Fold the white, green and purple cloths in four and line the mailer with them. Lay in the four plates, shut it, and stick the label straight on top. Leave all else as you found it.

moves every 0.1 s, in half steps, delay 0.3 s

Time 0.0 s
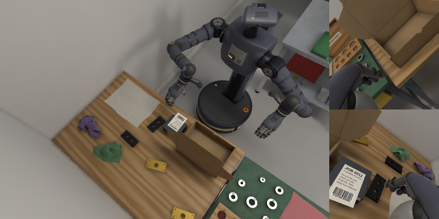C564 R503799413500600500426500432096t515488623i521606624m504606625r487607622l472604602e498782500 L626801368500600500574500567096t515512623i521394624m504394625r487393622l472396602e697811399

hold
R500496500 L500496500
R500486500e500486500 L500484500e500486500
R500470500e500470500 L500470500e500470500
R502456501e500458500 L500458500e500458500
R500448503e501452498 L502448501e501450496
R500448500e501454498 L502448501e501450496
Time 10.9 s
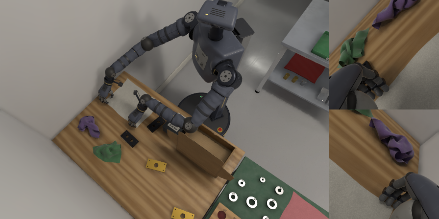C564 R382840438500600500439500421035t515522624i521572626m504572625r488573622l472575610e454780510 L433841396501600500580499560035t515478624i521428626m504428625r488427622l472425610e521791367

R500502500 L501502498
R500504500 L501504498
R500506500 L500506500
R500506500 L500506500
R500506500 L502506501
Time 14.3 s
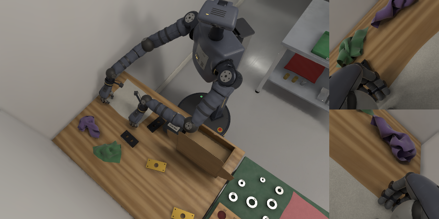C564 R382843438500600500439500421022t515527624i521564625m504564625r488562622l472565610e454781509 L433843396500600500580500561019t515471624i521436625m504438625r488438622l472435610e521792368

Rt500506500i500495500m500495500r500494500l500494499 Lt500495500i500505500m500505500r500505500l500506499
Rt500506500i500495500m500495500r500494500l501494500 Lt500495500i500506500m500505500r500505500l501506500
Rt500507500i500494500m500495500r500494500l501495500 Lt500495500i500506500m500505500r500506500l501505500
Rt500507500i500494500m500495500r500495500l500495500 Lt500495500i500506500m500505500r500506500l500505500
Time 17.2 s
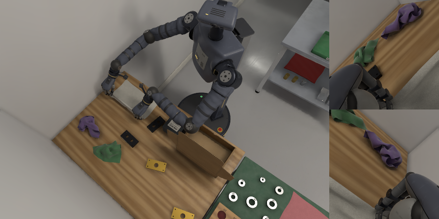C564 R387832444492599489440487421000t515540625i522551626m505550626r488547622l472549609e456783529 L438833402490599492578513561000t515460625i521449626m503452625r487453622l472451609e523793367

R503494503 L503496503
R506490505499500502500 L505490507499500502500
R509482511496500502500 L508480512496502505500
R514474517495500503500 L513472519495504506500
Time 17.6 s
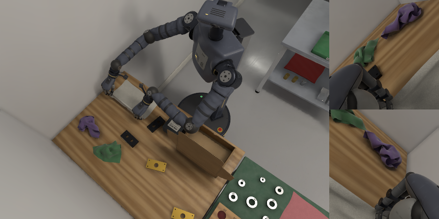C564 R387832444491599489440486421000t515540625i522551626m505550626r488547622l472549609e456783529 L438832402490599492578513561000t515460625i521449626m503452625r487453622l472451609e523793367

R517472520493500505500 L516470521496504507500e497492495
R519474521493500505500 L516474521496502507500
R517478520493500505500 L514478520495502506500
R516484519493500505500 L516482521495504506500
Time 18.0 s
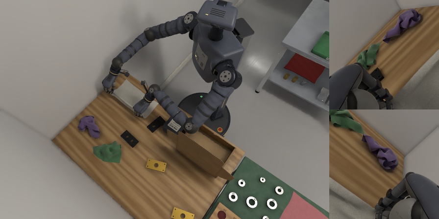C564 R389827447488598486440482422000t515540625i522551626m505550626r488547622l472549609e458783536 L440827406485598489579518559000t515460625i521448626m503452625r487453622l472451609e522792366

R517488520492500504500 L517486520495504506500
R517490520493500505500 L519490521495504506500
R516494521495500503500 L519494524496504507500
R516498524495500503500 L518500523496504507500
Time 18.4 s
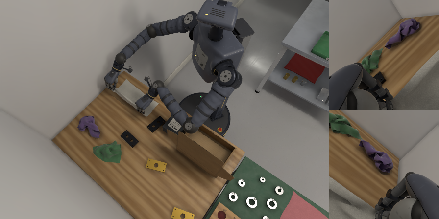C564 R393823451485597481441475423000t515540625i522550626m505550626r488547622l472549609e460784544 L444823410480597486579524556000t515460625i521449626m503452625r487453622l472451609e522792367

R518502523493500505500 L518504523495504506500
R518504523493500505500 L518506523495504506500
R518508523493500505500 L518508523495504506500
R518512523493500505500 L518510523495502506500
